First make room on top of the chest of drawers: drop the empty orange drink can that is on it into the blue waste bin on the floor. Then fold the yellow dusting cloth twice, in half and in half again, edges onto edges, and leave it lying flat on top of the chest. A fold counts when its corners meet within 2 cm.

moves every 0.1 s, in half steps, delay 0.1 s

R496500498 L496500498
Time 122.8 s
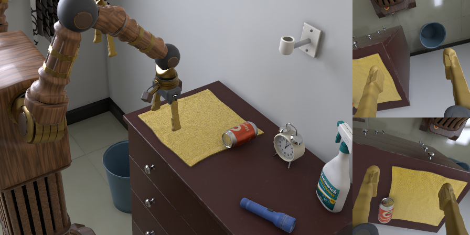C538 R495721538500600500444500583100e438620506 L438714628500600500444500583100e370620611

R520504509 L505494498492500493500
R558514523501500498500 L520488502480500487500
R592524537502500496500 L533480507469500478500
R607530546 L542478512462500474500
R610532545502500496500 L541476509460500473500
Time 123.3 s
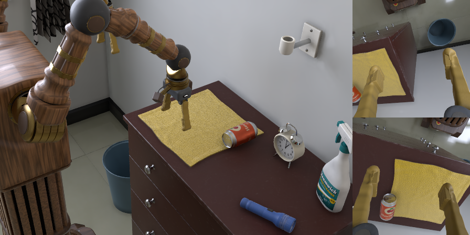C538 R508724543500600500444500583100e448625511 L443711629509598485445517582100e367623622

R610532545503500495500 L540474506461500472500
R610532545 L540474506461500472500
R610532545501500494500 L541476509461500472500
R610530545 L541474509461500472500
R608530544503500495500 L538474510460498473500
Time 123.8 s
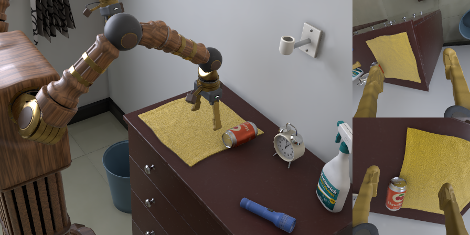C538 R529731552502600501444500583100e462637518 L452707630526588461451547573100e363629637

R597528540503500495500 L535476508463500475500
R581524531 L528480507470500479500
R563522526 L525482505474500481500
R545522518501500498500 L519482503479498484500
R523518508 L512488502485498490500
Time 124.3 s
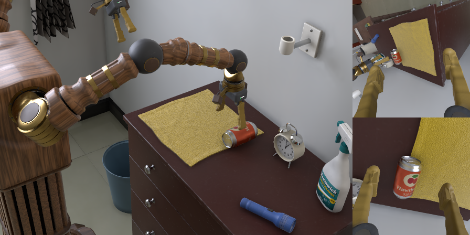C538 R549736560504600502444501583100e476658525 L459703632539571442460570559100e362639650

hold
hold
hold
hold
hold
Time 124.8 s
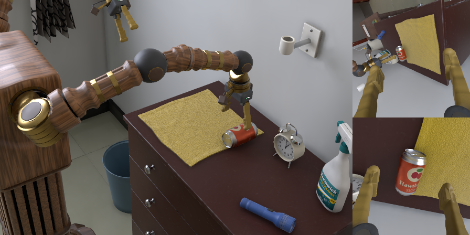C538 R553738562505600502444501583100e479667526 L460702633542567439462574555100e362642653

hold
L495498497
R481504489 L493496496
R479504488 L493496496
hold
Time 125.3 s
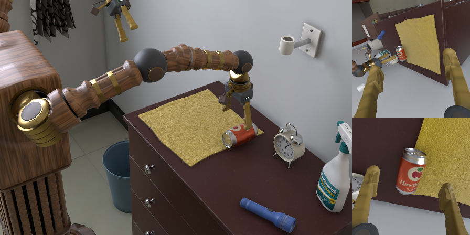C538 R553737562505600503444501583100e479666526 L460701632542567439462574555100e361642653

L495498497
hold
hold
R486548497
R489588499500500500500
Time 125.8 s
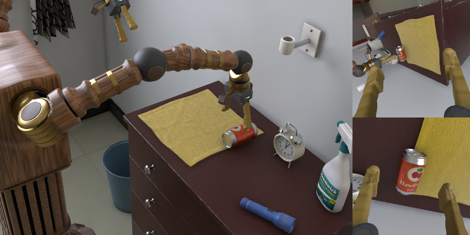C538 R553738562505600503444501583100e479666526 L460701632542567439462574555100e361642653

R488612500
R488604498
R485588494
R483576493
R484552491
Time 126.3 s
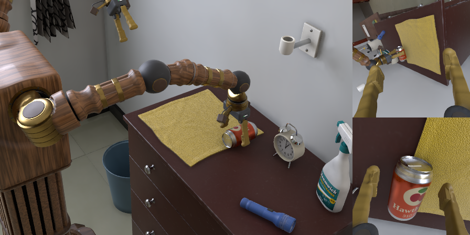C538 R553759563505600502444501583100e482679529 L460701632542567439462574555100e361642653

hold
hold
R480500491500500500460
R480502491500500500460
R480504491499500502461
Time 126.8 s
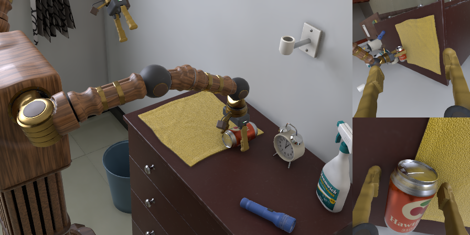C538 R554762563506600503444501583088e482681529 L460701632542567439462574555100e361642653

hold
hold
hold
R478496490
R475460495500500500494
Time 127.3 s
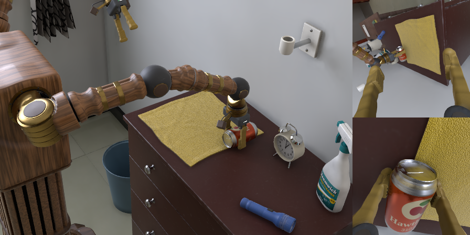C538 R554762563506600503444501583061e482681529 L460701632542567439462574555100e361642653

R470426500
R470430500
R469464494
hold
hold
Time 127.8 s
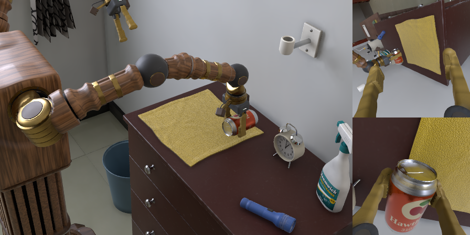C538 R553750565507600504444501583061e480672529 L460701632542567439462574555100e361642653

hold
hold
hold
R482506490
R482506490
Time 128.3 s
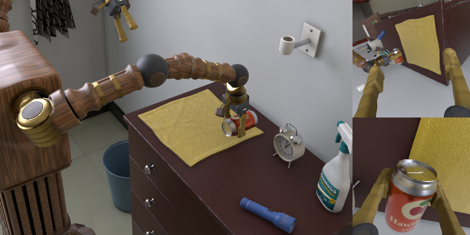C538 R553751565507600503444501583061e480672529 L460701632542567439462574555100e361642653

hold
hold
R466466504
R446430518500502500500
R420408533504500502500
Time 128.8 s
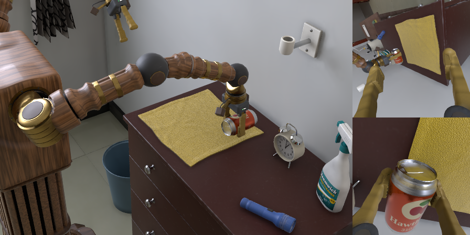C538 R551746566508600504444501583061e478667529 L460702632542567439462574555100e361642653

R396422536507500508500
R384444544515500515500
R379460550522500519500
R377468558528500520500
R376474559530500521500
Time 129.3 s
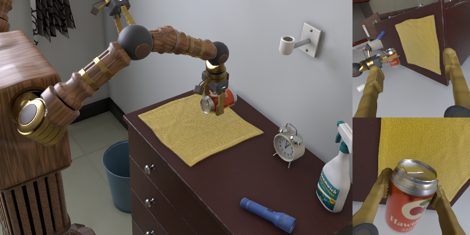C538 R529733577500599515445487582061e467647527 L460701632542567439462574555100e361642653

R376476559530500521500
R378478560530500521500
R376478559528500520500
R376476559528500520500
R376476559528498520500
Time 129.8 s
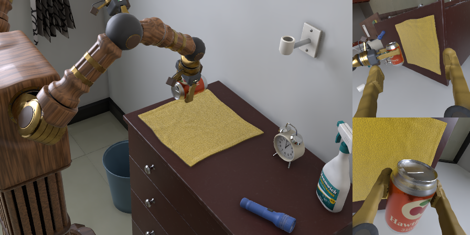C538 R506729589488594533448466578061e463639522 L460701632542567439462574555100e361642653

R376476559530498521500
R376476559530498521500
R379476559530500521500
R377476558530500521500
R379474559530500521500 L499502493
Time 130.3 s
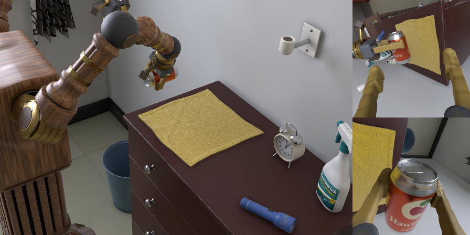C538 R478724603474581552454442567061e461635515 L460701632542567439462574555100e361642653

R376474559530500521500 L515526472
R384476557529500518500 L534556446
R417482539520500513500 L547578428
R457490520 L552582423
L544570433
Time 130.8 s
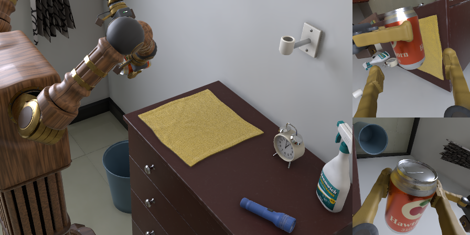C538 R458720613466568565462427557061e465638513 L467712622541567439462574555100e371645652

L533554445
R496498498 L517532466
L505516482
hold
L496498498500500500460
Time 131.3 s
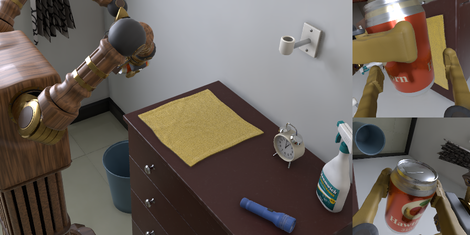C538 R458720613465568565462427556061e465639513 L472720615542567439462574555100e377648651

L496498498500500500460
L498498499500500500460
hold
hold
L496498498500500500460
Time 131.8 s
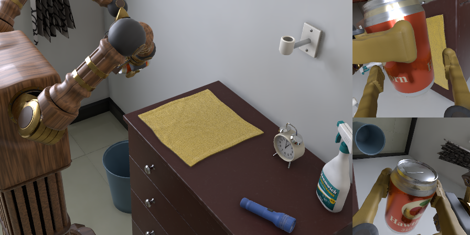C538 R458720613465568565462427556061e465639513 L472720616542567439462574555085e378648651

L496498498500500500472
hold
hold
hold
R496498498500500500527 L496498498500500500493
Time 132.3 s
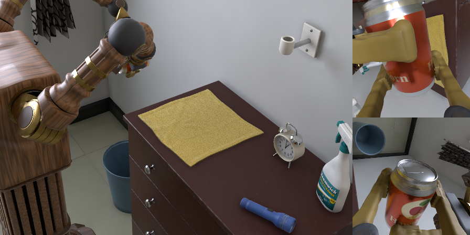C538 R458720613465568565462427556061e465639513 L472720616542567438462574555062e378648651

L496498498500500500504
hold
L496498498501500498504
hold
hold
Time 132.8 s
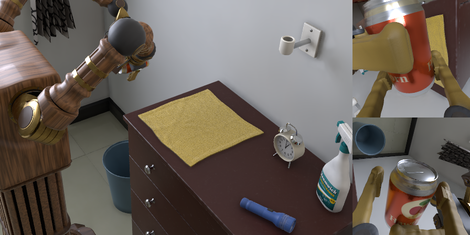C538 R458720613465568565462427556088e465639513 L472720615542567439463574555061e377648651

R505482482 L496498498500500500500
R520454456
R534428434499502497500 L487490516
R535420428493502492500 L470474545501496503500
R532426438486502483500 L460470572502488505500
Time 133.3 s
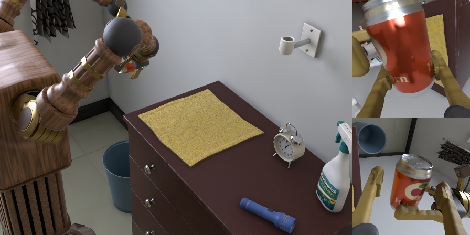C538 R463711605467569565461427557088e461633504 L471719618542567439462574555061e375648652

R525436450480504475500 L461482579501476514500
R523444458474506468500 L468502574503466520500
R523446462472506464500 L476518569503462524500
R522446464473506462500 L477530567503460524500
R519446465473506462500 L476536572503458524500
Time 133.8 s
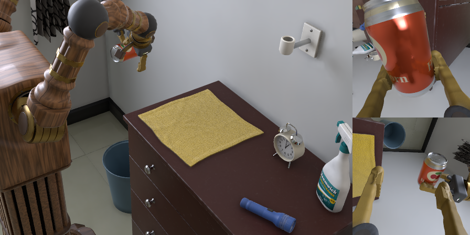C538 R468699596485584553450448569088e439620503 L465719634545573449442567545061e369643651

R519446465472506464500 L478540572504458525500
R520446463470506463500e440490547 L478538572505458523500
R520446463470506463500e482498524 L478538572505458523500
R520446463472506464500e520504502 L478540572505458523500
R522438464474506460500e537508491 L479540571504458525500
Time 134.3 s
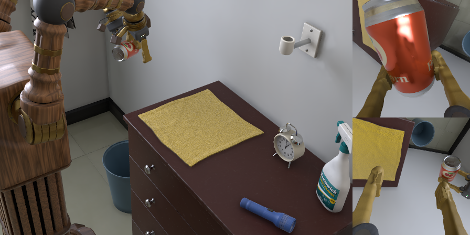C538 R473690588509594533443478579088e425616505 L461728650545582465420554525061e371641648

R523428462477506460500e533508493 L479540571504458525500
R517434468481506464500e528508504 L476538572504458525500
R509450480e522506514 L475538573503458524500
Re519506520 L476538572503458524500
L477538570505460523500
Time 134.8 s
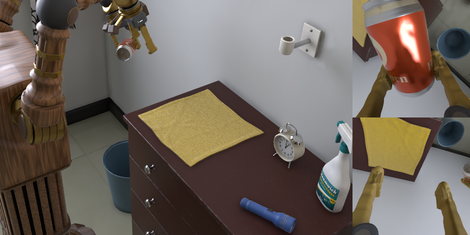C538 R477682583528594519444499583088e427616501 L457736666537590479407538499061e378642644

R495482497503500495500 L476540569505460523500
L476538569505460523500
L474542568503458524500
R495480497 L476544564504458525500
L473550561505458523500
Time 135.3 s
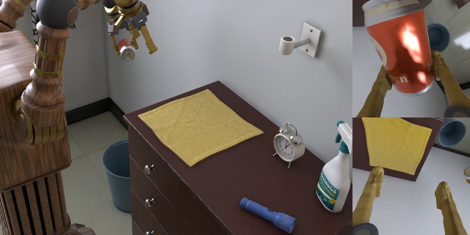C538 R477682583528594519444500583088e427616502 L452745681525596490406521472061e388648642

L472560555507458520500
L467572551510456515500
L466586545512456511500
L467598539513456509500
L470606529514458508500
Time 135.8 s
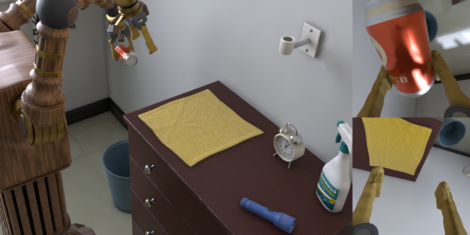C538 R477682583528594519444500583088e427616502 L447762692514599502418513444061e397659643

L477614521513466505500
L481624514512480500500
L488632509509492496500
L491638504507498495500
L495638502507500492500
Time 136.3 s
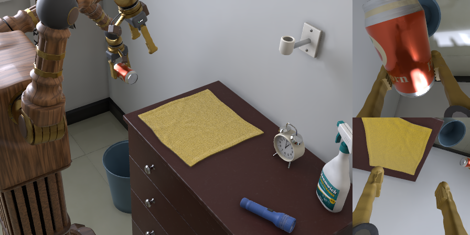C538 R477682583528594519444500583088e427616502 L444785696511599511427516433061e403673644

L495638497507500492500
L495638497507500492500
L495638497507500492500
L494634499507500492500
L494628499507500492500
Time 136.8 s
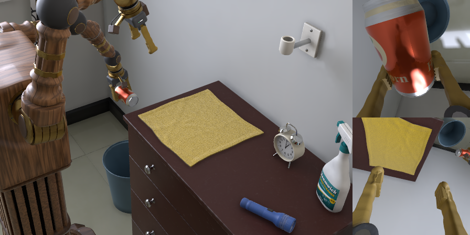C538 R477682583528594519444500583088e427616502 L444815696515598515428521434061e404698648

L492606498
L492566493
hold
hold
L489492494501500498500
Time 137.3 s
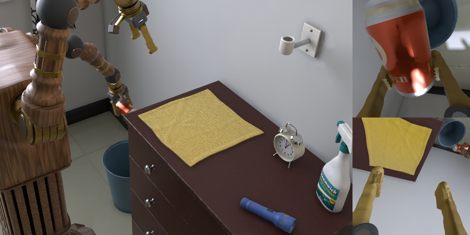C538 R477682583528594519444500583088e427616502 L444833696518597517429525434061e400722646

hold
hold
hold
R493482496 L489494496
R495490497e521516521 L489500496e485548494
R495500497e521526521 L489512496e487556495
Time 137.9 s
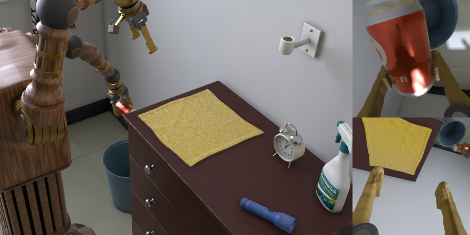C538 R477682583528594519444500583088e427616502 L444834696518597517429525435061e400722646

R496512495e521540521 L489522494e488566493
R496524495e518550521 L489532494e489578491
R496532495e520556522 L490542492e487588491
R495542497e519560524 L492550493e483602489
R495548497e519560524 L491556495e480612487
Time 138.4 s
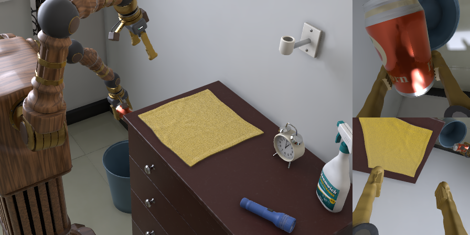C538 R477690583528594519444500583088e427625501 L444842696518597517429525435061e399732646

R495548497e519560524 L491554495e480610487
R495542497e520560522 L490550492e483600489
R496538495e520560522 L490544492e487590491
R496538495e520560522 L490542492e487588491
R495540497e520560522 L489544494e487590491
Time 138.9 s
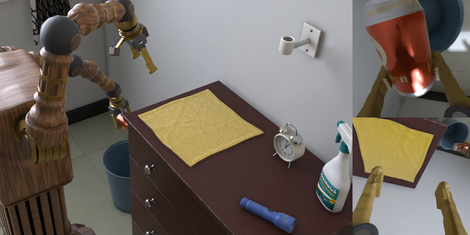C538 R477701583529594520444500583088e427634502 L444854696518597517429525434061e398744646

R495542497e520560522 L489546494e485592490
R495540497e520562522 L488544493e488588493
R495540497e520560522 L489546491e486588492
R497538496e520560522 L489542491e488584493
R496538498e520560522 L488542493e488584493
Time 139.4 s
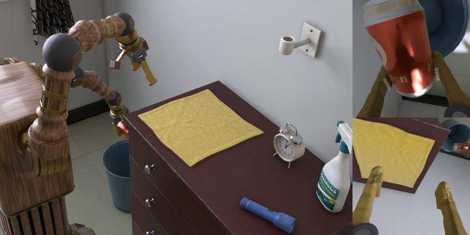C538 R477713583529594520444500583088e427646502 L445865696518597517429525435061e398756646

R496540498e520560522 L489542494e489586491
R495544497e520560522 L489546494e487590491
R495542497e521562521 L490544492e489588491
R496542495e521560521 L490546492e486586492
R497542496e521560521 L490544492e488586493
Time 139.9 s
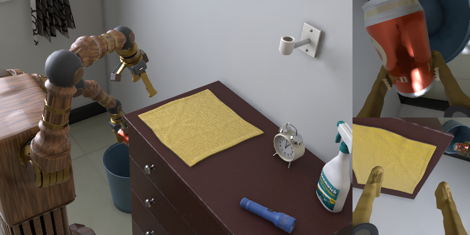C538 R477724583529594520444500583088e427657502 L444877696518597517429525434061e398768645

R497544496e520560522 L489546494e486588492
R496542498e520560522 L489544494e488584493
R496542498e520560522 L490542492e489582494
R496542498e521560521 L490542492e488584493
R496540498e521558521 L490542492e489580494
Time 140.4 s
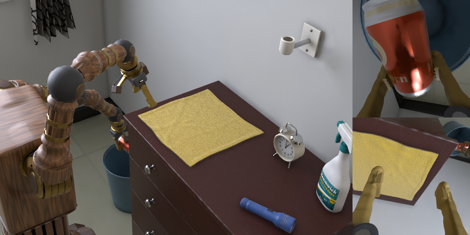C538 R477735583529594520444500583088e427669502 L444888696518597517429525435061e398779646

R496542498e521560521 L490544492e489584491
R496542498e521560521 L492542493e490580492
R496546498e521560521 L492544493e489584491
R496544498e521560521 L491542495e489578494
R497538496e519560520 L489536494e495566497
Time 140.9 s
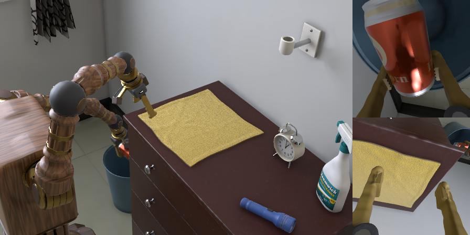C538 R477746583529594520444500583088e427680502 L444899696518597517429525434061e398790645

R497528496e519554520 L489526494e496554498
R497516496e519540520 L492516493e496546495
R496504498e519524520 Le492542493
Re519512520
hold
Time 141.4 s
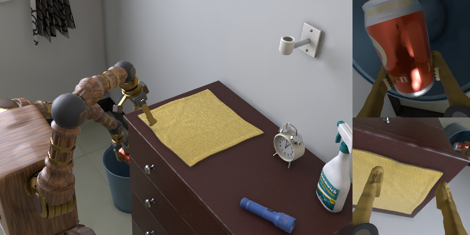C538 R477753583529594520444500583088e427689502 L444906696518597517429525434061e399796646

hold
L491494495501500498527
L491494495
hold
L491494495500500500500
